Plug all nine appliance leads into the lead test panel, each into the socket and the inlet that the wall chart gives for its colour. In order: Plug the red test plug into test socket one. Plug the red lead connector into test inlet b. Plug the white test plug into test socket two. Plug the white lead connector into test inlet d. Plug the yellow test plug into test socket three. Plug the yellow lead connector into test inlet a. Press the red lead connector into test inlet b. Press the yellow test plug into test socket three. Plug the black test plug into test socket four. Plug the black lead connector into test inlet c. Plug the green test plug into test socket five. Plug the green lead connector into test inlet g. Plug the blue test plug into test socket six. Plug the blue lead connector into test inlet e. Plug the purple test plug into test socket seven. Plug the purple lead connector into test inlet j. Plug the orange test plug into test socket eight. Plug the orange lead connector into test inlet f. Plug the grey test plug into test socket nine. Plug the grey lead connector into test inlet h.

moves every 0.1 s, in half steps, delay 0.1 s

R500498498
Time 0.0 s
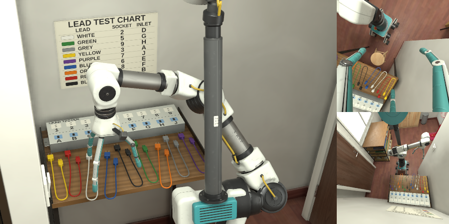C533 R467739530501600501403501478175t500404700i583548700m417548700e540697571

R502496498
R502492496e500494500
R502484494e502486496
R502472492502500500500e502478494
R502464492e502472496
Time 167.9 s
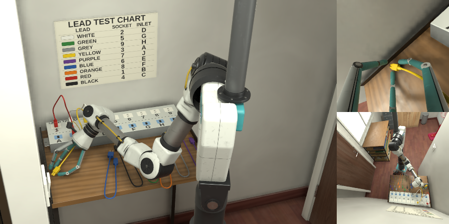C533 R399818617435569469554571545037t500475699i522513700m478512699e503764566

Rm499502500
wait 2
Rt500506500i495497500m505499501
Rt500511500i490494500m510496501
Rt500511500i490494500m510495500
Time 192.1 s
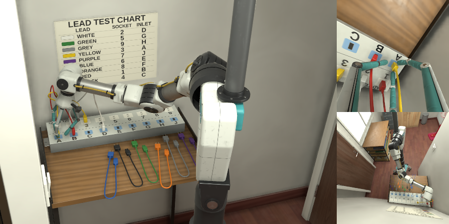C533 R397806662478597494407477471024t500480697i514508696m483510697e499738631

R516436504t500485505i509508503m493506503
R522406507t500477507i515513504m488511504
R524386507m484512504
R522370509i506504501m489508502
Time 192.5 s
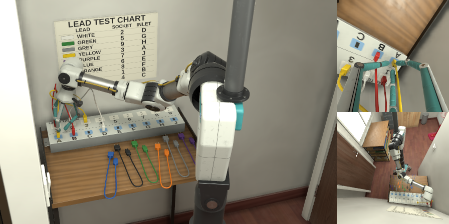C533 R399798663478597494407477471033t500477699i520511699m480511699e501737634

R520352510i499499500m493505501
R524342507m495503500
R530348499m499500500
R524354501m499501499e497448536
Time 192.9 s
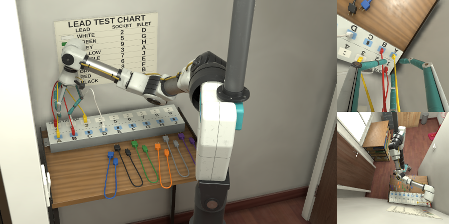C533 R402778665478597494407478470047t500472700i525515700m471516701e502732639

R522364497m500503499e501440542
R514400494m501503499e501446538
R508456494m504498500e503468524
hold
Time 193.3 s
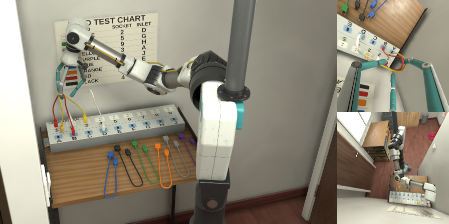C533 R406756665477597494407476471047t500472700i525514700m472517700e502724645

Rm503498500
hold
R504496498
hold
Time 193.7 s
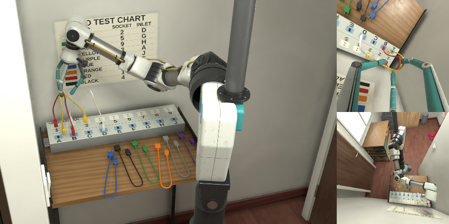C533 R406755665478597494407477470044t500472700i525514700m475515700e502723646

hold
hold
R508484480t500504500i497498500m503497500e508490510
R515472458t500505500i495497500m505497500e522484519
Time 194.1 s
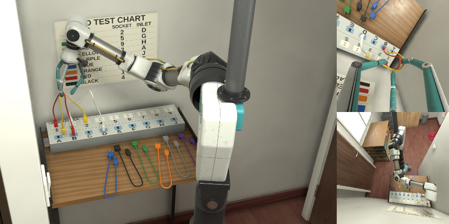C533 R406755665478597494407477470044t500472700i525514700m475515700e502723646

R522470421508502500500t500501500i499499500m501499500e541476533
R525482389516502500500t500508498i490494497m510494497e549470539
R523510367528504499500t500502500i498499500m502499500e541472533
R515542364538504499500t500508498i490495497m510494497e514496508
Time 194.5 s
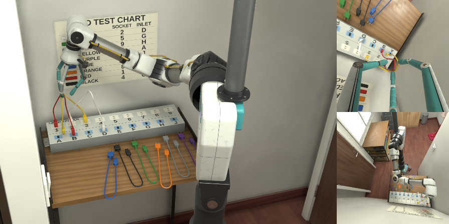C533 R408751656478597498407478470032t500477699i519511699m480511699e508720651

R503578382548506497500t500497501i503502501m497502501
R490604406554506497500
R479620444556506497500
R472624481554506499500
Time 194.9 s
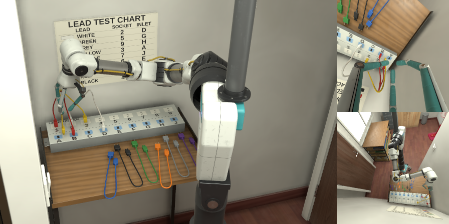C533 R410762638479595523406487469028t500479699i517510699m483510699e507722649

R467620523544504499500
R463614555534504499500
R464600583
R468586597
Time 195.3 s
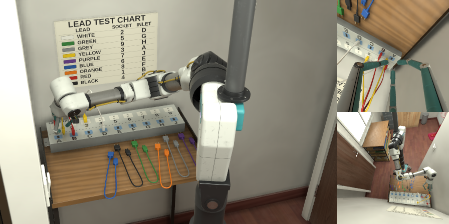C533 R404781641482586548405497470031t500478700i519511699m481511699e502730640

R480560592
R494538578
R507520558
R515512538
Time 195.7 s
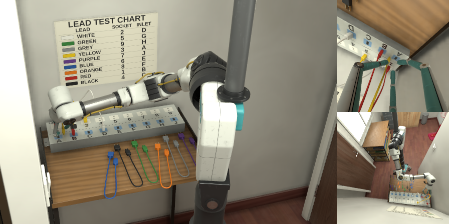C533 R400794656482584552404498470031t500478700i519511699m481511699e502731640

R514508520
hold
hold
R502496498
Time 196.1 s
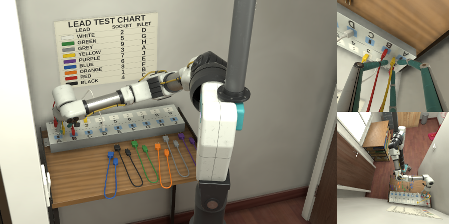C533 R401796661482584552405498470031t500478700i519511699m481511699e504730642

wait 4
R502498498
hold
hold
Rt500509500
hold
Rt500509500
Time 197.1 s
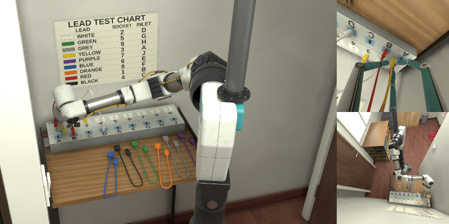C533 R401796661482584552405498470027t500483700i519511699m481511699e505730642

hold
hold
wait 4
R506504506500498498500
R508512512500494496500
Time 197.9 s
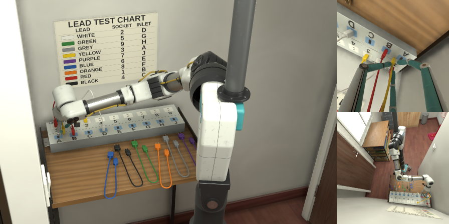C533 R401796661482584552405498470023t500489700i519511699m481511699e505730642

R508524520500494494500
R502530520
R500528516
R500520510
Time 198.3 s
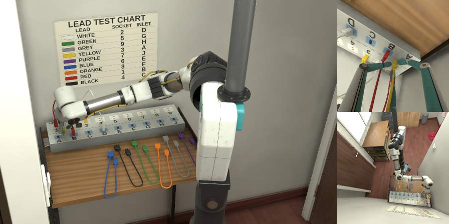C533 R402801664483584551405500468023t500489700i519511699m481511699e505730642

hold
hold
R502498498
hold
hold
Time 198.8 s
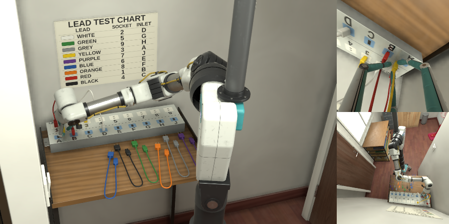C533 R402803666483584551405500467023t500489700i519511699m481511699e505731642

Rt500499500i496498500m504497500
Ri492495500m508495500
Rt500504498i495497498m505497498
Rt500513495i488493495m512494495
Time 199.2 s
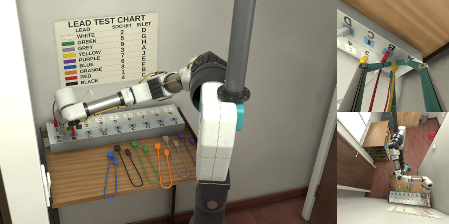C533 R402803666483584551405500468018t500488700i515508700m484508700e505731642

Rt500519493i480490491m520490491
Rt500516494i479489491m521489491
Ri478489491
Rt500514495m521489492
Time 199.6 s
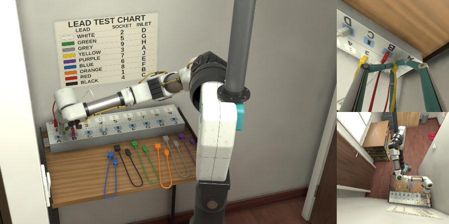C533 R402803666483584551405500468010t500497697i514507698m486507698e505731642

hold
R504494498
R504490496
R502484494
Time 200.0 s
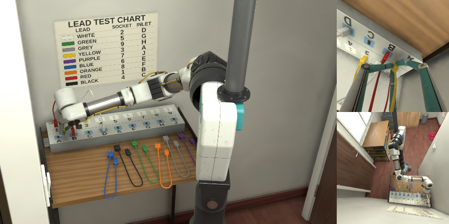C533 R402803665483584551405500467010t500497697i514507698m486507698e505731642

R494480494494500496500
R486474494482500492500
R480474496470502487500
R480476496464504485500
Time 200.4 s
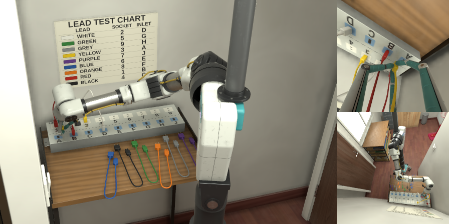C533 R401800665485587547405501468010t500497697i514507698m486507698e503730642

R482480498460504483500
R484486498460504485500
R486490496462504485500
R488496496468504487500
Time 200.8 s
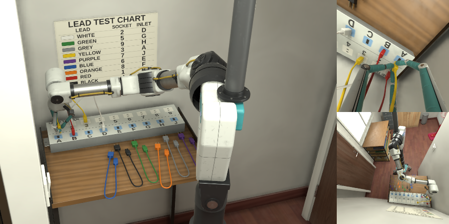C533 R398798663495596526405503469010t500498697i514507698m486507698e495726640

R490498494474502491500
R492500496482502492500
R496500496
R500498496496500498500
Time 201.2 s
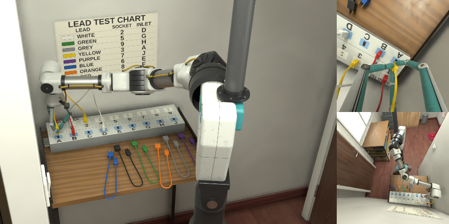C533 R396799662501599512405505470010t500498697i514507698m486507698e487722636

hold
hold
hold
hold
R506502498502504508500
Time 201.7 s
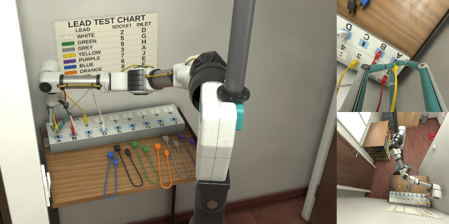C533 R396799662502599511405505470010t500498697i514507698m486507698e486722635

R508508500504508516500
R512514500505510524500
R512514502505510524500
R510512498502506518500
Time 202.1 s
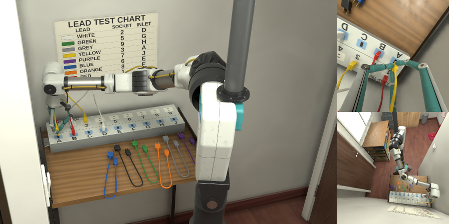C533 R396801662495599513404499473010t500498697i514507698m486507698e491724637

R504504498
hold
hold
hold
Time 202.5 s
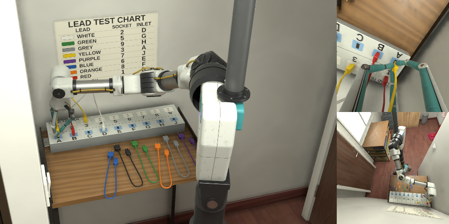C533 R396802662488598514403492476010t500498697i514507698m486507698e497727640

R504498496
hold
R504500496
R502502496
R504504498
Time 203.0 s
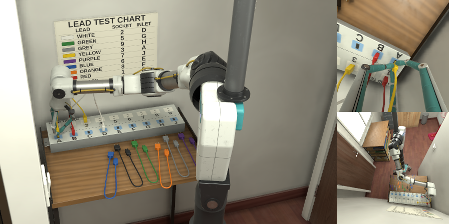C533 R397803662488598514403492476010t500498697i514507698m486507698e497727640

R504506498
R504506498
R502506498
hold
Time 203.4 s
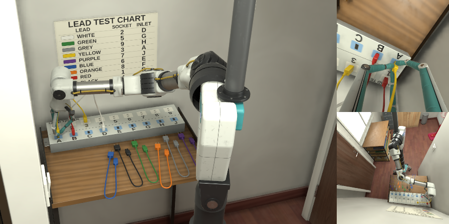C533 R397804662488598514403491476010t500498697i514507698m486507698e497727640

R502504496
hold
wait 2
R502506496t500516493i474486489m525486489
R502512496t500520491i469484486m530483486
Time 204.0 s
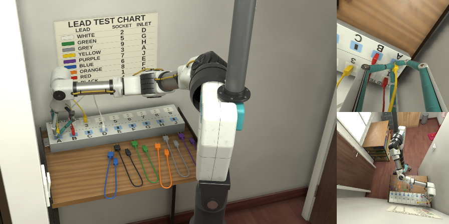C533 R397804662488598514403491476009t500498697i514507698m486507698e497727640

R502518496t500521490i468483485m531483485
R504520496
R504522498t500520491
R504524498
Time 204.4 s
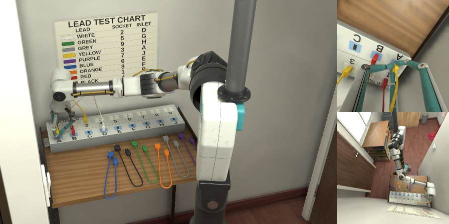C533 R397806662488598514403491476008t500499696i514507698m487507698e497728639

R502528498
R502528498
R502524498
R502520496
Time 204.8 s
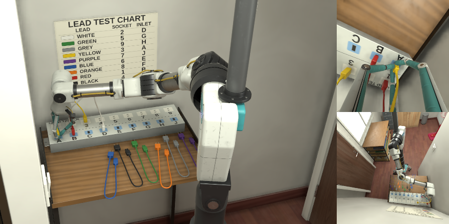C533 R397808662487598514403491476007t500500695i514505697m487506698e497728639

R500510496
R500498496
R500492496
R500490496
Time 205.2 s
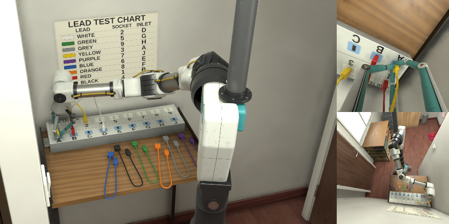C533 R397808662488598514403491476007t500501695i514505697m487506698e497728638

R500490496
hold
R500494496
R500496498
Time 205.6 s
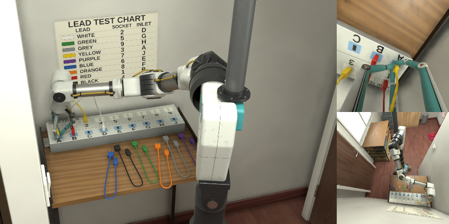C533 R397807662488598513403492476007t500501695i514504698m487506698e497728639

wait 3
Rt500509496i483493494m516491494
Rt500501500i500500501m500500501
Rt500499500i501500500m499500500
Rt500499500i501501500m499501500
Rt500499499i501501499m499501499
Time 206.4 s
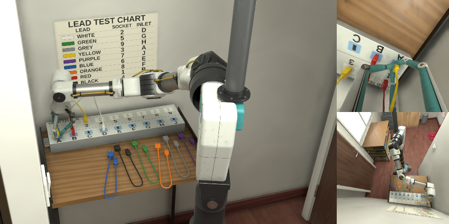C533 R397807662488598514403492476011t500498696i516505698m485507699e497728639

Rt500498500i501501500m498501500
Rt500483502i507507500m493505500
Rt500473503i510509501m490507501
Rt500481503
Ri503503501m497502501
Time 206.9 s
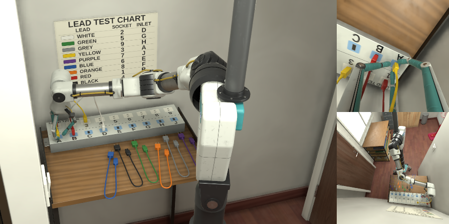C533 R396807662488598514403492476034t500480698i523511698m478512699e497728639

R502496498i499500501m501500501
R500494496i497499500
R498484494
R494472492
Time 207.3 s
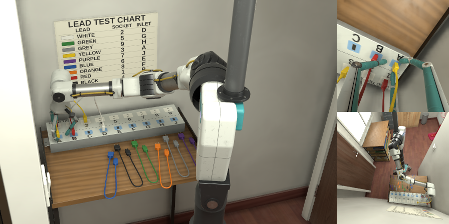C533 R396807662488598514403492476042t500473699i525513699m476514700e497728639

R492460490
R490452484
R501454464
R517460436
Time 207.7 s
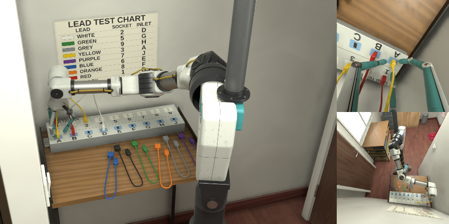C533 R395801661488598514403492476042t500473699i524513699m476514700e496727639

R526472429
R523484449
hold
hold
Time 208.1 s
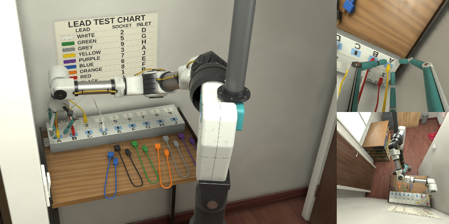C533 R398797651488598514403491476042t500473699i524513699m476514700e499728640

hold
hold
hold
hold
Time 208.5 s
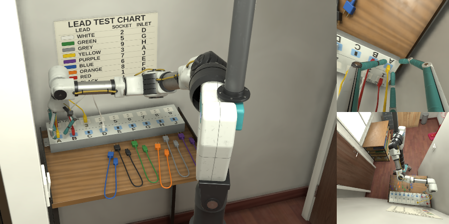C533 R398797651488598514403492476042t500473699i524513699m476514700e499728640

hold
hold
R513496476t500503500i498499500m503499499
R529494457498500502500t500504499i496498499m505497498
R561494455490496506500t500512497i485492496m516491495
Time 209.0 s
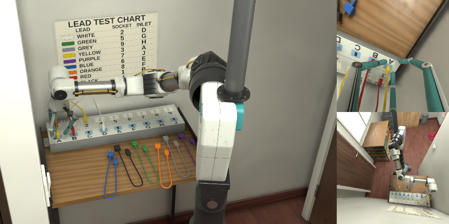C533 R398797650488598514403492476039t500475699i523513699m478513699e499728640

R589492470484492510500t500501500i498500500m501499500
R612494499478490513500t500496501i503502502m495502502
R613494525476488513500t500494502
R587496562478490511500m497502501
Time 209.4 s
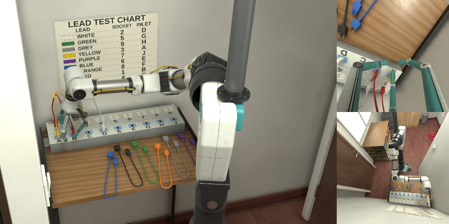C533 R412797646482598505405484473033t500476699i520511699m480511699e514729648

R554498589482492508500
R518502602488494504500
R496504596
R486506580
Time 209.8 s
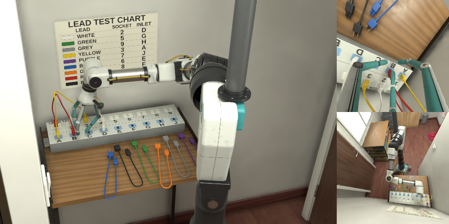C533 R420797659478597494407477470035t500476700i520512700m479512699e529721657

R485504560
R493502536
R498500516
hold
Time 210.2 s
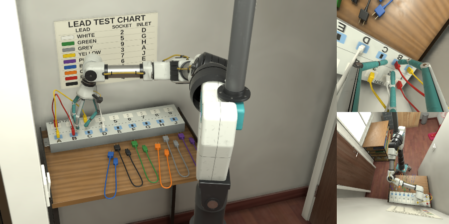C533 R418798669478597493407477470035t500476700i520512700m479512699e525720656

hold
hold
hold
hold
R492502492t500503499i497498499m503498499
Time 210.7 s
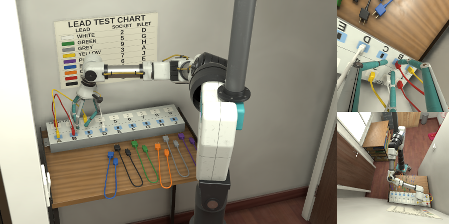C533 R418798670478597494407477470035t500476700i520512700m479512699e525721656

R482508488t500511497i486492496m513492496
R472520485t500503499i496498499m503498499
R470526487t500510497i487493496m512493496
R476528489t500495502i507504503m494504503
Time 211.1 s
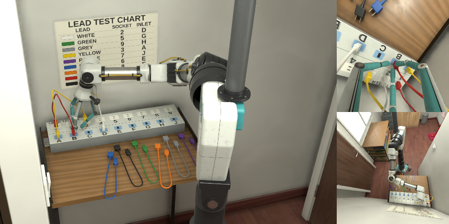C533 R414801668478597494407477470019t500482698i512507697m487508697e522722654

R486522494
R496520494i510507503m489508505
Rm487510506
Ri501501500m486511507
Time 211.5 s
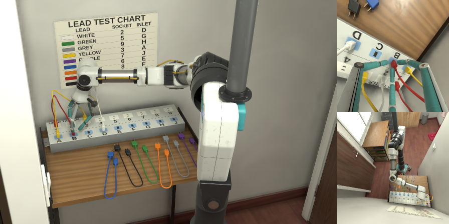C533 R412802668477597494407477470023t500478699i519511700m490504695e518724652

Rm484513508
Rm483514508
Rm481515509
R500510496t500494500i504502500m475519508
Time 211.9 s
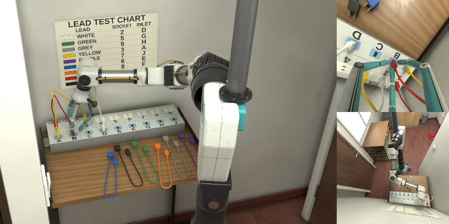C533 R412802668477597495407476470025t500478699i519511700m488505695e518725652

R500496496498500498500t500493500i505503500m472521507
R500482502t500495500m489508501
R506468504m507494497
R508480502m512491497
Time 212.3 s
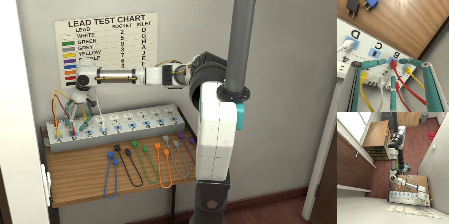C533 R411802668478597494407477471053t500472700i524514700m464523702e518725652

R502496500m509493498
R498508498m504497499
R498516496
R502518496
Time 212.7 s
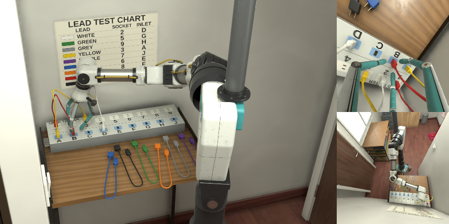C533 R411802668478597494407477471044t500472700i524514700m475515700e518724652

R504520494
R504516496
hold
R502502496
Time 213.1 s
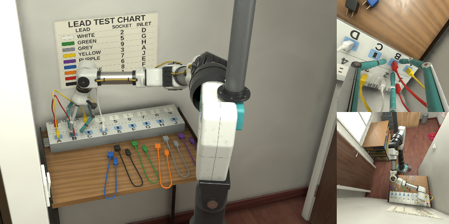C533 R411805668478597494407477471044t500472700i524514700m475514699e518725651

hold
hold
hold
R502496496t500503500i497498500m502499500
R502494496t500508500i492495500m507496500
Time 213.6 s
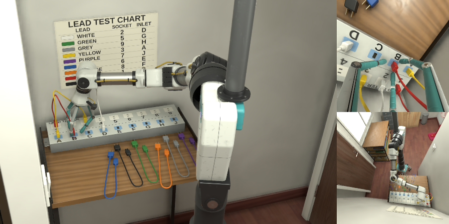C533 R411806668478597494407477471044t500472700i524514700m475514699e518726651

Rt500512500i489494500m510494500
Rt500512500i489494500m510494500
Rt500505500i495497500m509495500
Rt500505500i499499499m499500499
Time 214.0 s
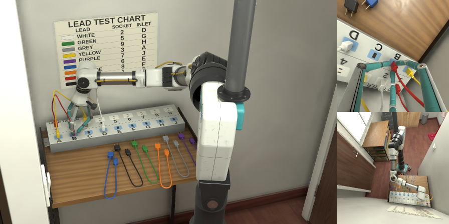C533 R411805668478597494407477471020t500486700i514508700m484509700e518726651

R502500496t500505498i490495496m509495496
R502504496t500514494i478488491m521489491
R502508496t500521490i468482484m532482485
R504512496t500520491i465482482m535482483
